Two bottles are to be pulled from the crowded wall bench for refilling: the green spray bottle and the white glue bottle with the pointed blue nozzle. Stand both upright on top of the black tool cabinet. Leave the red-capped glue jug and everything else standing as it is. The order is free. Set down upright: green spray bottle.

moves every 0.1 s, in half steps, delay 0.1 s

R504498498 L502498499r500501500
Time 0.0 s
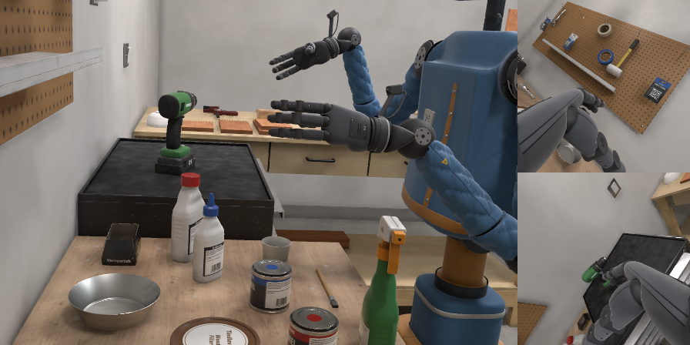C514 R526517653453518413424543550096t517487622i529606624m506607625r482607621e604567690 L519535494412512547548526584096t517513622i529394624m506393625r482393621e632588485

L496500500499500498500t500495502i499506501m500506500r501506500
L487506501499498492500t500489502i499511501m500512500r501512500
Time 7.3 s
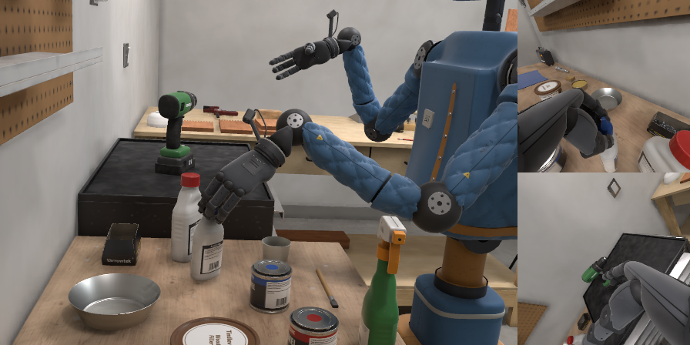C514 R526517654453518413425543550096t517487622i529606624m506607625r482607621e603567690 L485581503452585521540500592021t516473623i525436625m506435625r486443621e588571490

L513416514500504500500
L515402520500510500500e470468496
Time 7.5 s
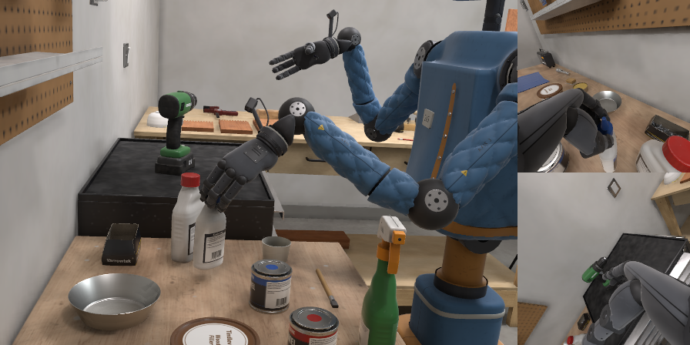C514 R526516654453518413424543550096t517487622i529606624m506607625r482607621e604567690 L486574504451585521540500592021t516473623i525436625m506435625r486443621e586569491

L522402532500516500500e471468497
L534414549500520500500e477472501
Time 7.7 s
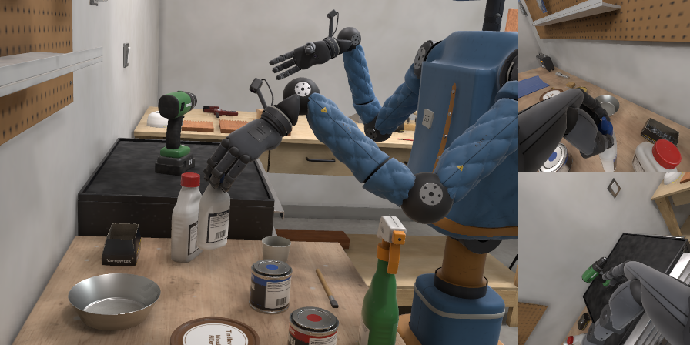C514 R526516654453518413424543550096t517487622i529606624m506607625r482607621e604567690 L488564506452585523544500590021t516473623i525436625m506435625r486443621e583566490

L546438567500522500500e482478495
L553462582500522500500t507469488i498521492m500512495e490490502
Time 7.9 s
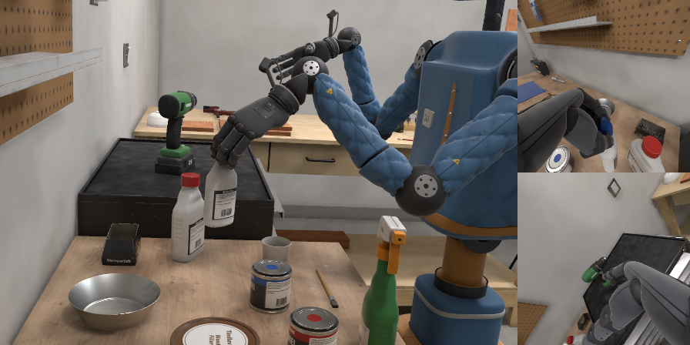C514 R526516653453518413424543550096t517487622i529606624m506607625r482607621e604567690 L491555512454585526550500587021t515473623i525436625m506435625r486443621e580563491

L540484594502524499500e489492509
L520492602502526499500e478474505
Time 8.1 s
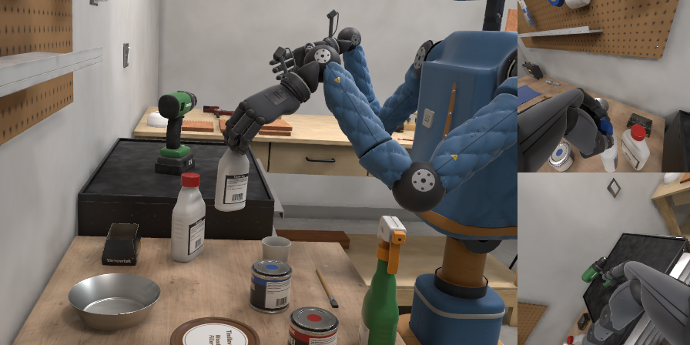C514 R526517654453518413424543550096t517487622i529606624m506607625r482607621e604567690 L497551521456585530557501582021t516473623i525436625m506435625r486443621e579562490

L494498603500526500500e468456501
L473498599500526500500e460444504
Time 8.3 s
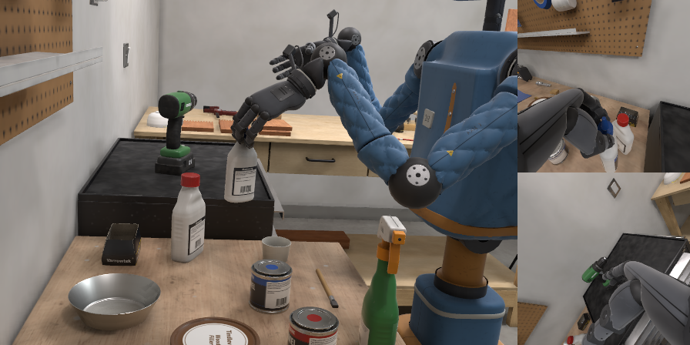C514 R526516654453518413424543550096t517487622i529606624m506607625r482607621e604567690 L499550533460585534565500576021t517473623i525436625m506435625r486443621e577559491

L458498594502526499500e456436510
L447496590502526499500e460440528
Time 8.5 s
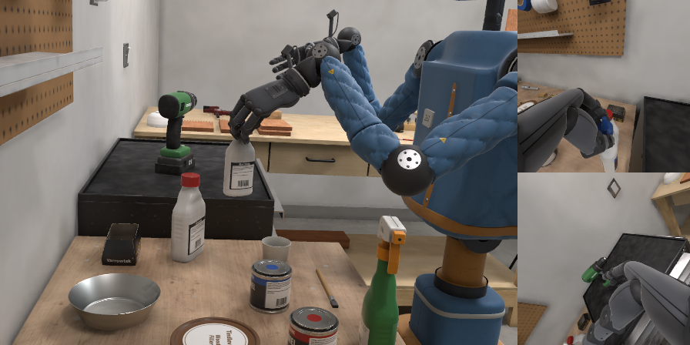C514 R526517654453518413425543550096t517487622i529606624m506607625r482607621e604567690 L496550544463585537572501569021t517473623i525436625m506436625r486443621e573553492

L439494587503526501500e468454551
L437494586503524501500e473462568
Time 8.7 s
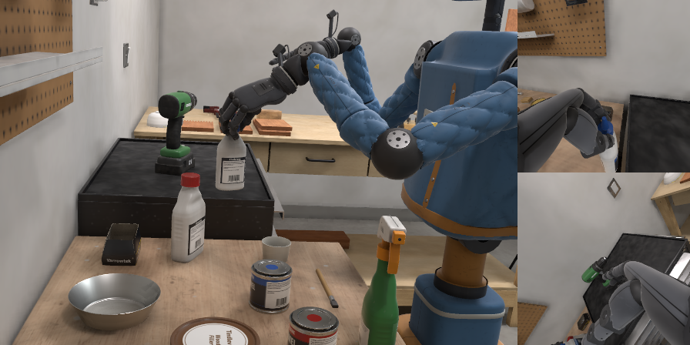C514 R526517654453518413425543550096t517487622i529606624m506607625r482607621e603567690 L490550555468585541579500562021t517473623i525436625m506436625r486443621e568546495

L435496582501522502500e474458576
L436498584501520502500e475442574
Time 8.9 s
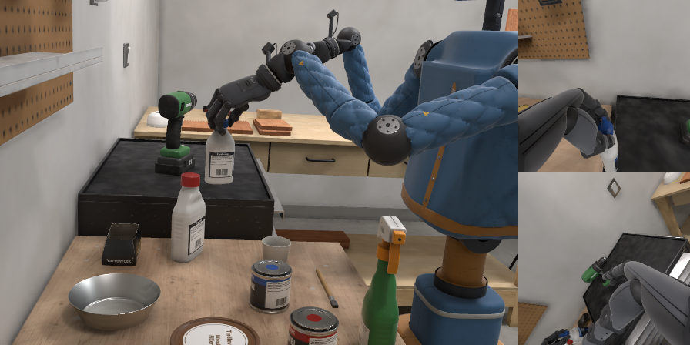C514 R526517654453518413425543550096t517487622i529606624m506607625r482607621e604567690 L483550564472585544584500554021t517473623i525436625m506436625r486443621e565542502

L444510572501516502500e481438563
L456526554501512502500e490452552
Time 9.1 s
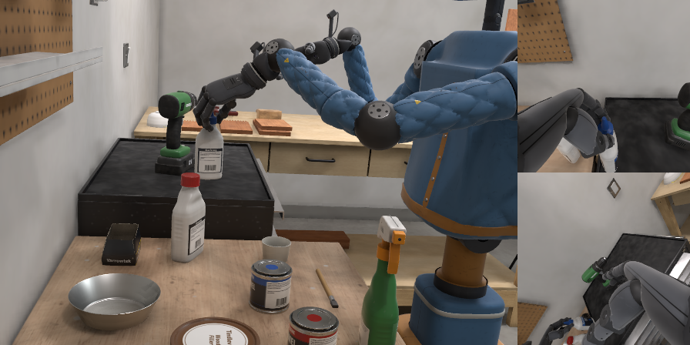C514 R526517654453518413425543550096t517487622i529606624m506607625r482607621e604567690 L476550574476585546588500547021t517473623i525436625m506436625r486443621e562536510

L472534532503508503500e495472533
L488534512e497488514
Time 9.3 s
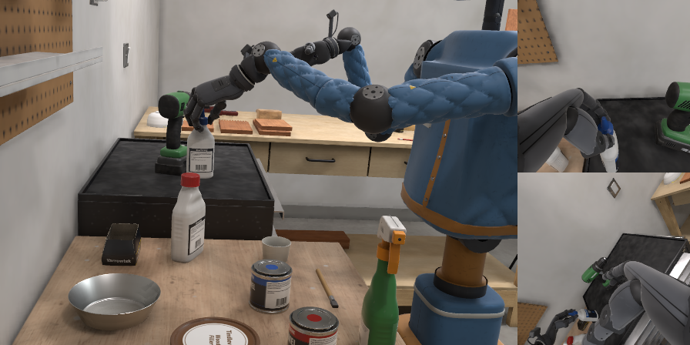C514 R526517654453518413425543550096t517487622i529606624m506607625r482607621e604567690 L470554581478585547590500543021t517473623i525436625m506436625r486443621e561530516

L497524499501500502500e500496504
L500510496e499498503
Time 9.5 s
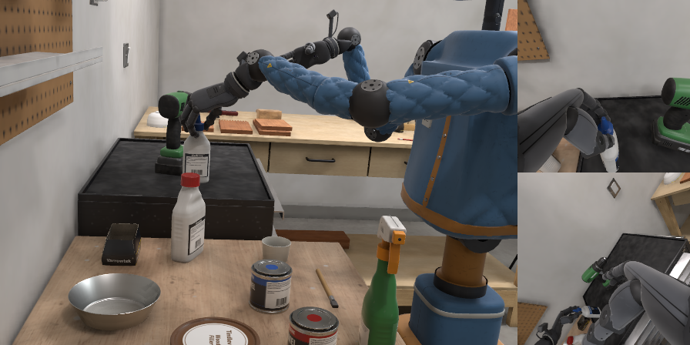C514 R526517654453518413425543550096t517487622i529606624m506607625r482607621e604567690 L469558583478585548591500541021t517473623i525436625m506436625r486443621e560529517

hold
hold
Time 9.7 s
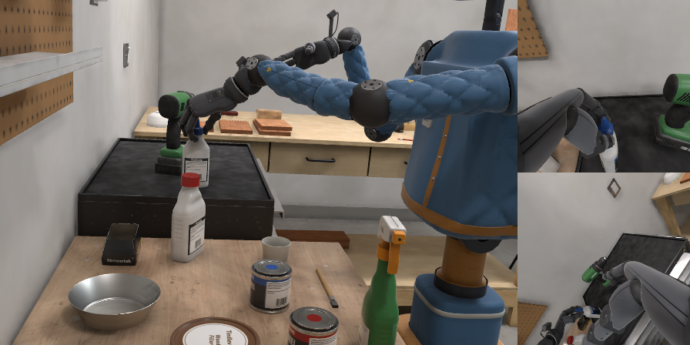C514 R526517654453518413424543550096t517487622i529606624m506607625r482607621e604567690 L468560583478585548591500541021t517473623i525436625m506436625r486443621e560529517

hold
hold
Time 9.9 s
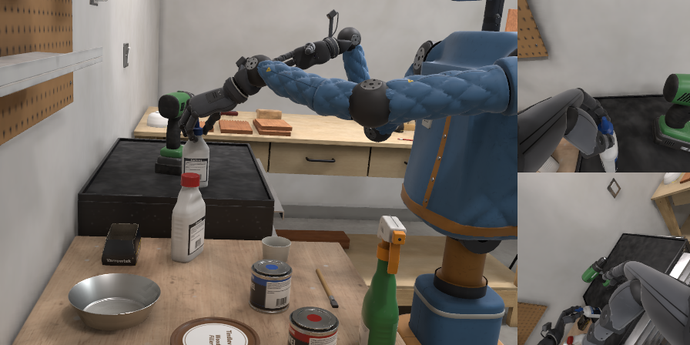C514 R526517654453518413425543550096t517487622i529606624m506607625r482607621e603567690 L468560583478585548591500541021t517473623i525436625m506436625r486443621e560529517

hold
L505494496
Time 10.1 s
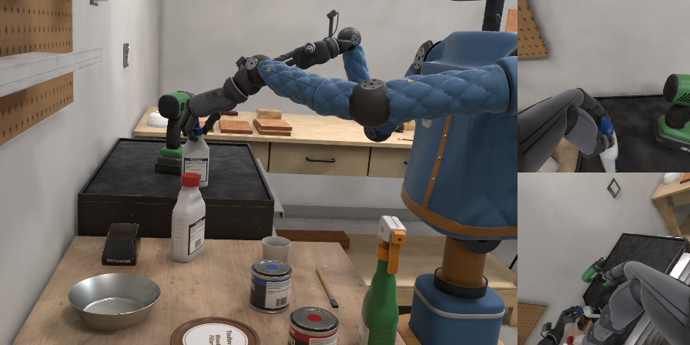C514 R526516654453518413424543550096t517487622i529606624m506607625r482607621e603567690 L468559583478585548591500541021t517473623i525436625m506436625r486443621e560529517

hold
hold
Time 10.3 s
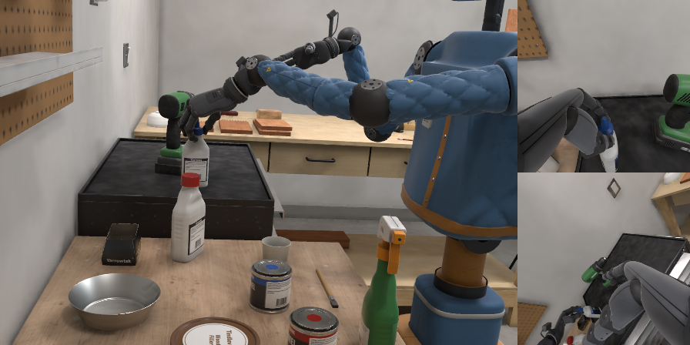C514 R526516654453518413424543550096t517487622i529606624m506607625r482607621e603567690 L468559583478585548591500541021t517473623i525436625m506436625r486443621e560529517

hold
L503500497
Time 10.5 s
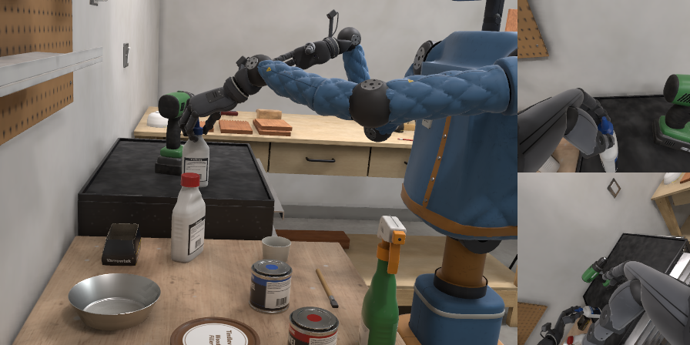C514 R526517654453518413424543550096t517487622i529606624m506607625r482607621e603567690 L468559583478585548591500541021t517473623i525436625m506436625r486443621e560529517

L504504498
L504506498e499494503
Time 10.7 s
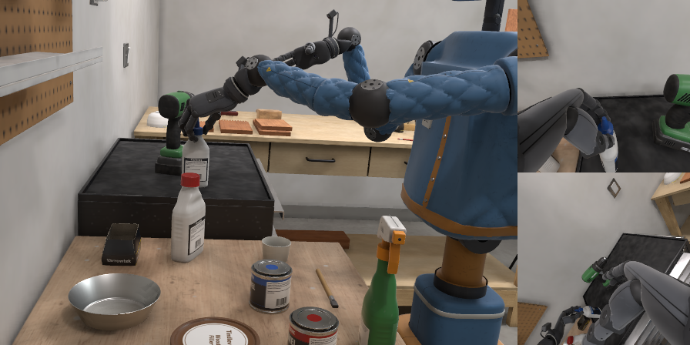C514 R526517654453518413424543550096t517487622i529606624m506607625r482607621e603567690 L468559583478585548591500541021t517473623i525436625m506436625r486443621e560529517

L504504498e498490501
L505502496e497490499
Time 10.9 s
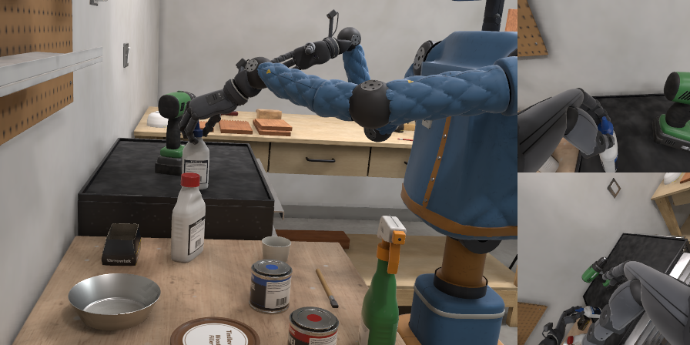C514 R526517654453518413424543550096t517487622i529606624m506607625r482607621e603567690 L468561583478585548591500541021t517473623i525436625m506436625r486443621e560529517

L505504496e498492501
L503500497e499494503
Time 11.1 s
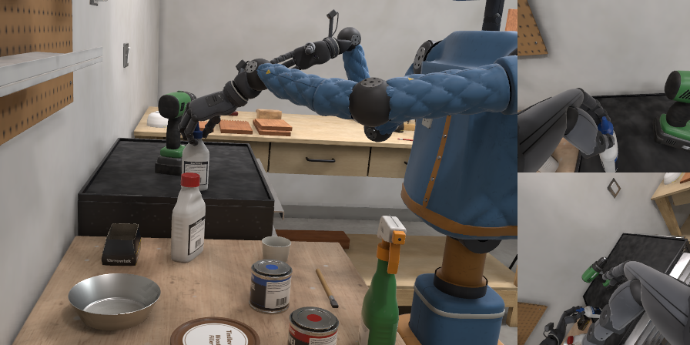C514 R526517654453518413424543550096t517487622i529606624m506607625r482607621e604567690 L468562583478585548591500541021t517473623i525436625m506436625r486443621e560528516

L504500498e499494503
L504502498e499492503
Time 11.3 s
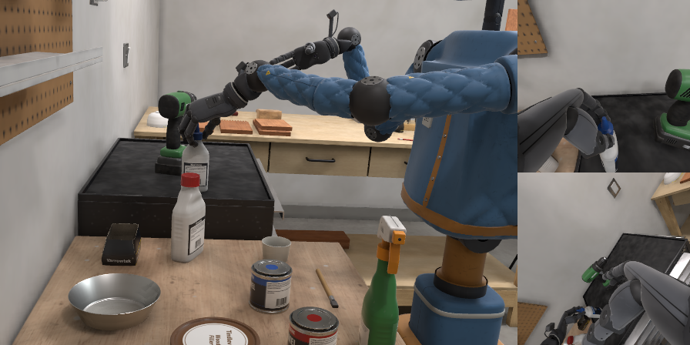C514 R526517654453518413424543550096t517487622i529606624m506607625r482607621e604567690 L468562583478585548591500541021t517473623i525436625m506436625r486443621e560527516

L503502497e499492503
L505504496e499494503
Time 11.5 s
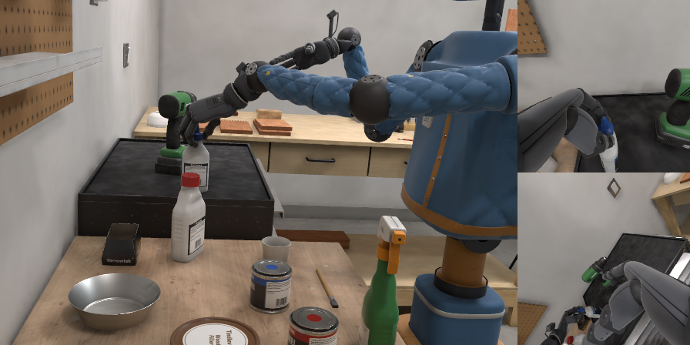C514 R526517654453518413424543550096t517487622i529606624m506607625r482607621e604567690 L468563583478585548591500541021t517473623i525436625m506436624r486443621e560527516

L503496497500500500500e500500504
hold
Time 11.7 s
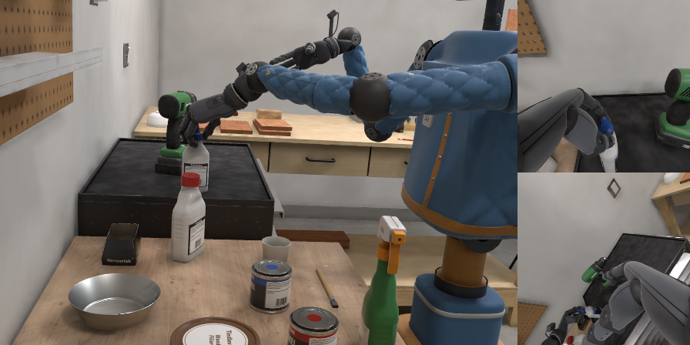C514 R526516654453518413424543550096t517487622i529606624m506607625r482607621e604567690 L469563583478585548591501541021t518473623i525436625m506436624r486443621e560526516

hold
hold
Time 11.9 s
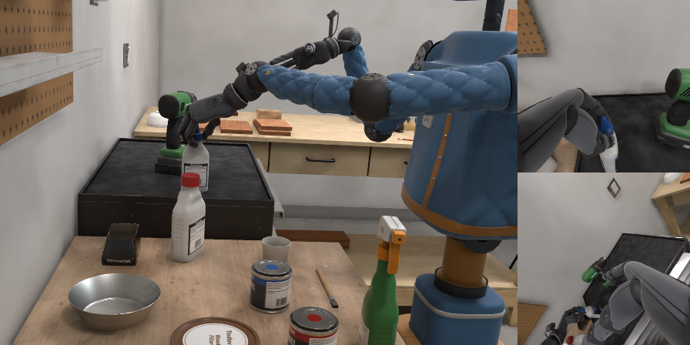C514 R526517654453518413424543550096t517487622i529606624m506607625r482607621e603567690 L468563583478585548591500541021t517473623i525436625m506436624r486443621e560526516

hold
hold
Lt504470490
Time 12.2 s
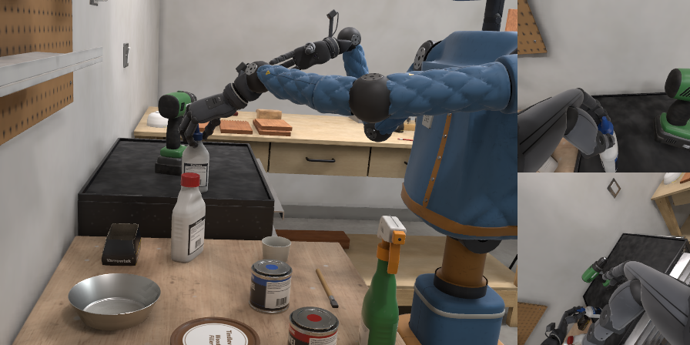C514 R526517654453518413424543550096t517487622i529606624m506607625r482607621e603567690 L468563583478585548591500541021t517473623i525436625m506436624r486443621e560526516

L503500497t502485496i499510497m500505498
Lt500500499i500499500m500499500e499494503
Lt500501500r500499500
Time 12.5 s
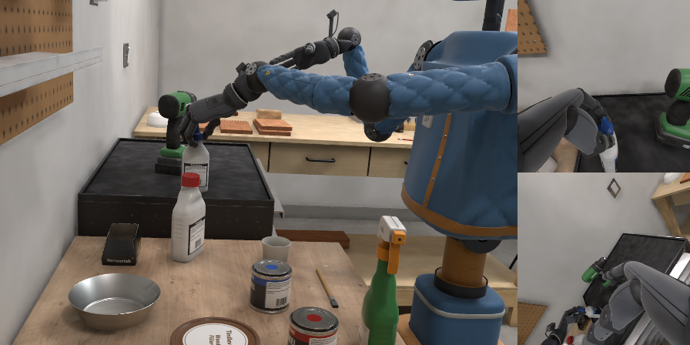C514 R526516654453518413424543550096t517487622i529606624m506607625r482607621e603567690 L468563583478585548591500541022t517474623i525436625m506436624r486443621e560526516

Lt500501500i500498500m500498500r500498500
Lt500501500i500498500m500498500r500497500
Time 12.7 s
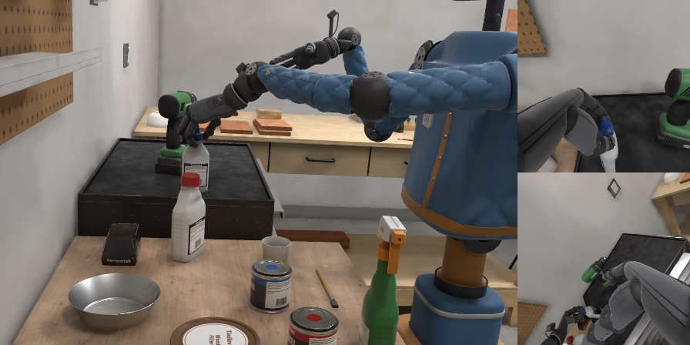C514 R526517654453518413424543550096t517487622i529606624m506607625r482607621e603567690 L468563583478585548591501541025t517476623i525435625m506434625r486442621e559525515

L505496496t500502500i500497500m500497500r500496500
L507486491t500508500i501490499m500492500r499488500
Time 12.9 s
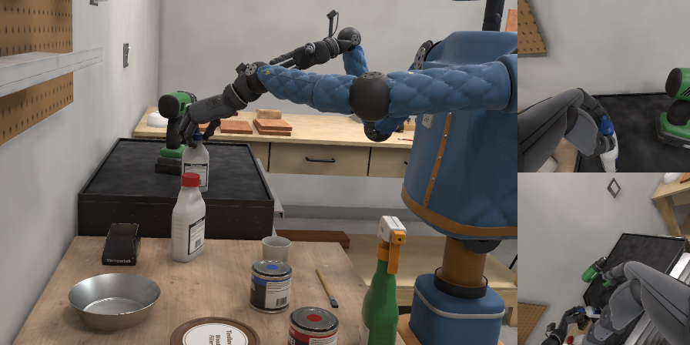C514 R526517654453518413425543550096t517487622i529606624m506607625r482607621e603567690 L468563583478585548591500541027t517477623i525433625m506433625r486440621e559525515

L511474484t500512500i501486499m500487500r499484500
L514458477t500515500i502483499m500484500r498479500
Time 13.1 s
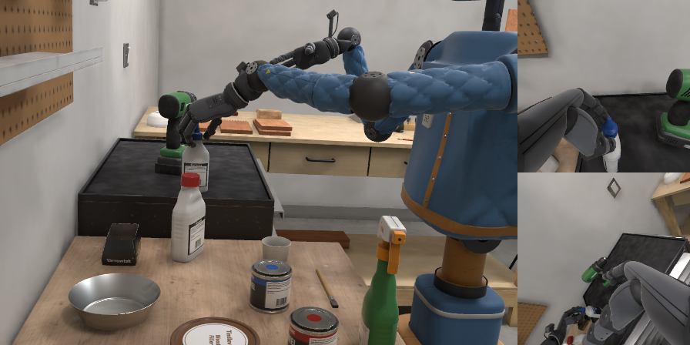C514 R526517654453518413424543550096t517487622i529606624m506607625r482607621e603567690 L469562582478585548591500541035t517480623i526428625m506429625r486434621e559525514

L516446467t499510500m500488500
L524440450495502498500r499489500
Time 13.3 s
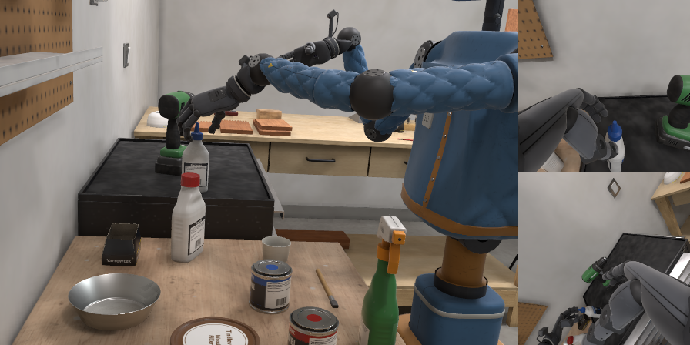C514 R526517654453518413424543550096t517487622i529606624m506607625r482607621e603567690 L470557579478585548591501541055t517489623i527417624m506418625r485421621e559524511

L533440436490504498500i500498500e502466434
L541456419486506497500
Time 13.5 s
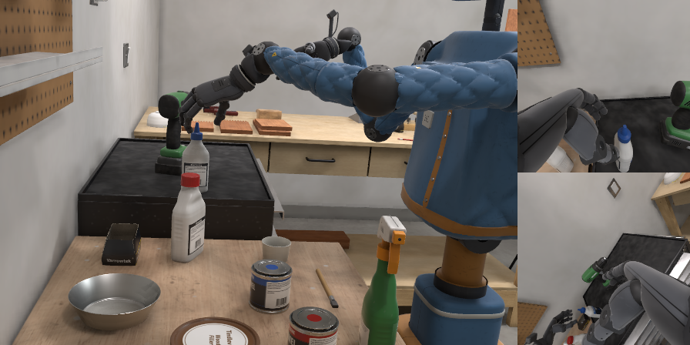C514 R526517654453518413424543550096t517487622i529606624m506607625r482607621e603567690 L473550573479586546591501541061t517492623i527414624m506415625r484415621e559522505

L547474408483508496500
L548490405482508495500
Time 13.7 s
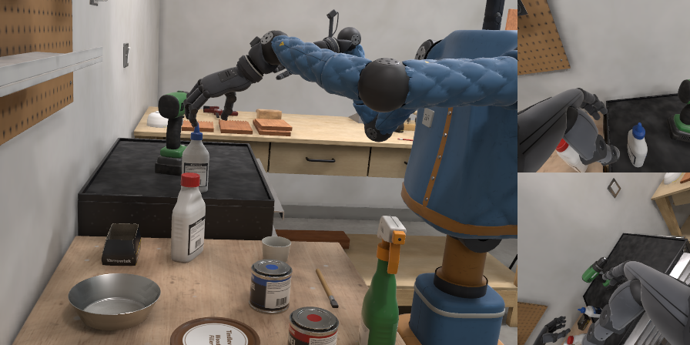C514 R526516654453518413424543550096t517487622i529606624m506607625r482607621e604567690 L478547564480589541592503538062t516493623i527414624m506414625r484414621e560518495

L548494405481510495500
L548496405478510494500e530484422
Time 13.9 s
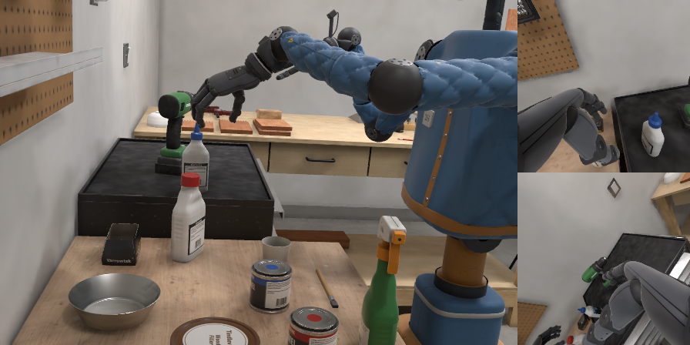C514 R526517654453518413424543550096t517487622i529606624m506607625r482607621e604567690 L483546553483592536593504535062t516493623i527414624m506414625r484414621e562518486

L549496402478510494500e533482425
L550496404477510492500e534484433
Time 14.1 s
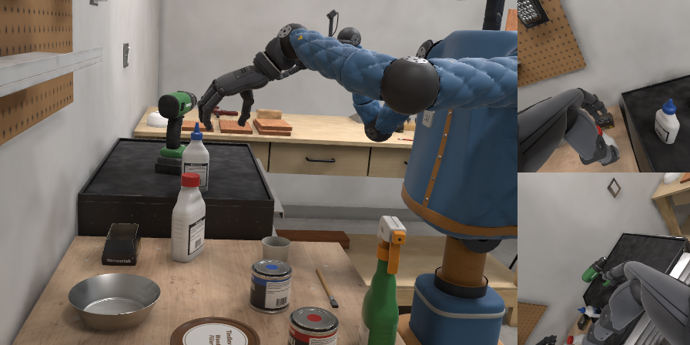C514 R526517654453518413424543550096t517487622i529606624m506607625r482607621e604567690 L488546543485595528595505532062t516493623i527414624m506414625r484414621e566516477

L551496406475510493500e541484432
L551496406473512494500e541484439
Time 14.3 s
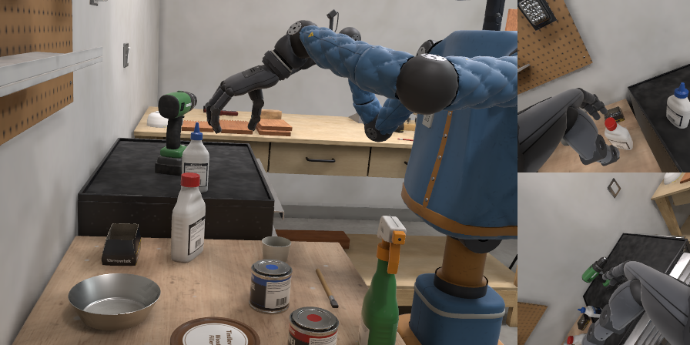C514 R526516654453518413424543550096t517487622i529606624m506607625r482607621e604567690 L492546534488597523596506529062t516493623i527414624m506414625r484414621e570515469

L554498407473512494500e545486442
L556496408473510494500e549486442
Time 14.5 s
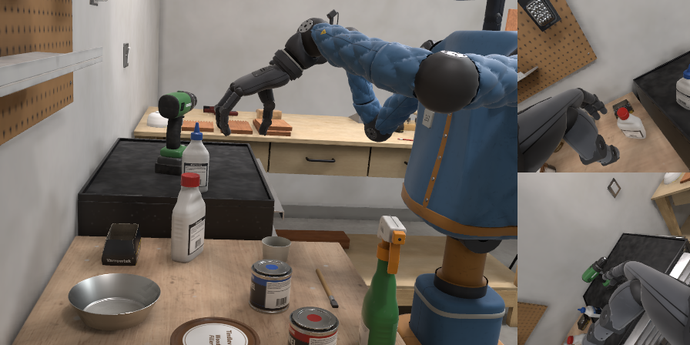C514 R526516654453518413424543550096t517487622i529606624m506607625r482607621e604567690 L499546521491599511597507523062t516493623i527414624m506414625r484414621e575513461

L559496409475510493500e552488445
L558498412475510493500e556490448
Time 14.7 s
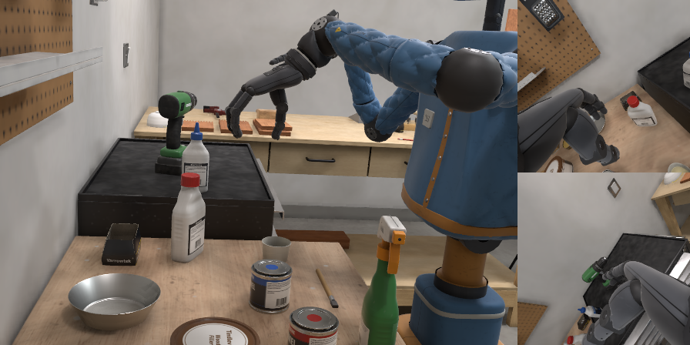C514 R526517653453518413424543550096t517487622i529606624m506607625r482607621e604567690 L506545511493600501598507518062t516493623i527414624m506414625r484414621e581511455

L561496413473510494500e559486451
L564498416475510493500
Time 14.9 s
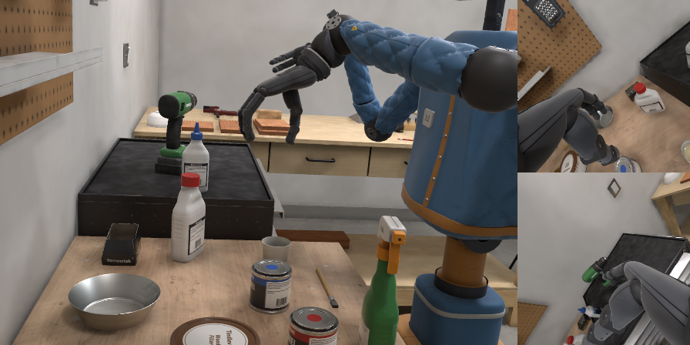C514 R526516653453518413424543550096t517487622i529606624m506607625r482607621e604567690 L512545501495600492599506514062t516493623i527414624m506414625r484414621e587510448

L567498419476510495500
L571498422476510495500
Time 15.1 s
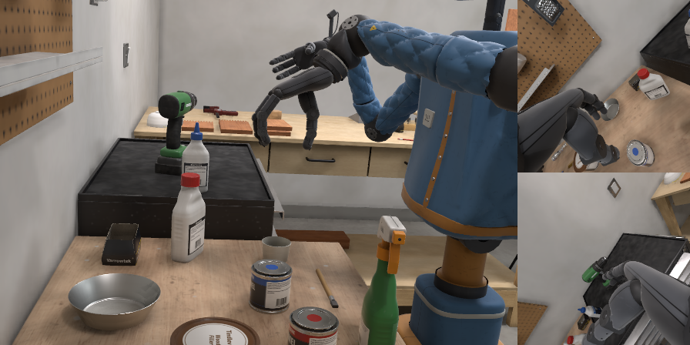C514 R526516653453518413424543550096t517487622i529606624m506607625r482607621e604567690 L517545494496599485599506510062t516493623i527414624m506414625r484414621e595509443

L574498425478510494500
L578496429478508494500
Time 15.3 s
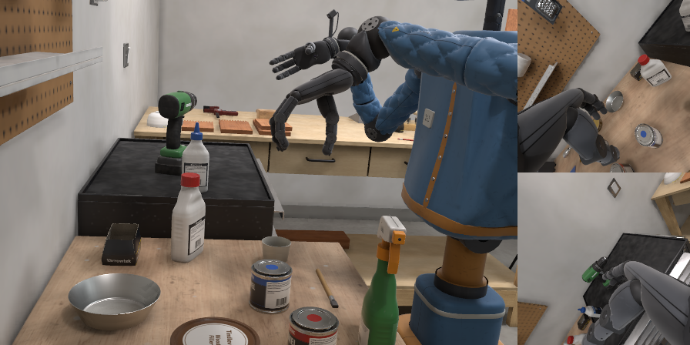C514 R526516653453518413424543550096t517487622i529606624m506607625r482607621e604567690 L527545482497597474600504505062t516493623i527414624m506414625r484414621e603509438

L582496432481508495500
L583498434483508496500
